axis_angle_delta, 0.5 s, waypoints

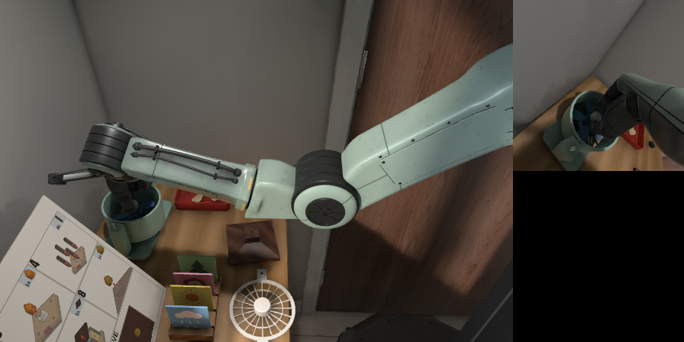R 764 -163 836, 2 1 -100, 19 -98 -1, 10, tips 18 35 149, 21 74 150, 9 53 78, -14 51 69. Base. Camera 468 411 1426, 3 -76 -65, -100 -4 0

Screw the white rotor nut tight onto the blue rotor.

position: 0.0 0.0 0.0; rotation: 0.46 0.85 0.26 0.1; gripper: 1.6; thumb: 0.1 -0.3 0.0; index: 0.0 0.6 0.0; middle: 0.0 0.1 0.4; ring: 0.0 -0.1 0.4
base: 0.0 0.0 0.0
